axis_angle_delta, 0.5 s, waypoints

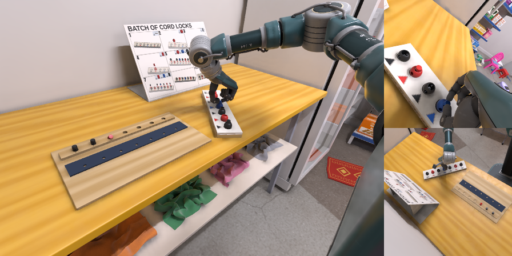R 540 -333 37, 0 0 -100, -35 -94 0, 1, tips 17 34 106, 19 56 108, 6 45 62, -10 43 56, -22 42 51. Base. Camera 138 249 367, 57 -62 -53, -71 -70 4

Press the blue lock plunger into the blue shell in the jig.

position: -0.1 0.0 -0.3; gripper: 0.0; thumb: 0.1 0.5 -0.3; index: 0.1 -0.6 -0.3; middle: 0.0 -0.1 0.1; ring: 0.0 0.0 0.0; little: 0.0 0.0 0.0
base: 0.0 0.0 0.0
